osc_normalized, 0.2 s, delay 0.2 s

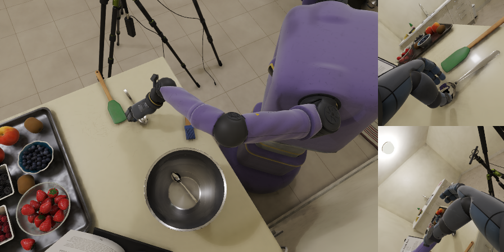R 405 -27 416, 27 96 4, 96 -27 -9, 83, tips 17 -11 104, 26 92 107, 7 92 107. L 676 322 32, 8 -4 -100, -72 -69 -3, 33, tips 17 -16 106, 26 -64 106, 7 -64 106. Camera 416 696 937, 6 -39 -92, -96 -28 5

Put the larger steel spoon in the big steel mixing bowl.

[0.000, 0.000, 0.000, 0.000, 0.000, 0.000, -1.00, 0.000, 0.000, 0.000, 0.000, 0.000, 0.000, 0.000, 0.000, 0.000, -0.002, 0.003, -0.026, 0.000, 0.000, 0.000, 0.20, 0.000, 0.000, 0.000, 0.000, 0.000, 0.000, 0.000, 0.000, 0.000]
